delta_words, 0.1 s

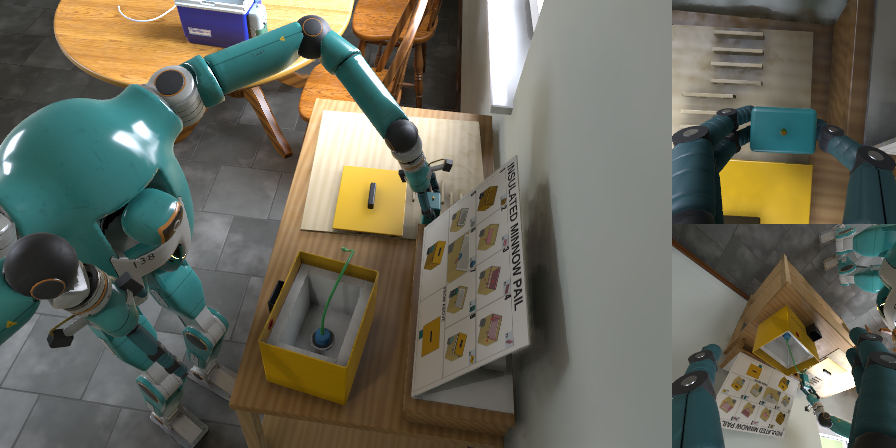R -258 719 395, 25 95 19, -60 0 80, 126, tips 0 -75 146, 12 74 147, -12 74 147. L 241 1031 915, 40 91 -4, -11 0 -99, 52, tips 0 34 145, 12 -35 146, -12 -35 146. Base. Camera 1942, 0 77 64, 100 0 0

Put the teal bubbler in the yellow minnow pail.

R right 0 L up 22 close 15t500476494i500521496m500520496 B500500500
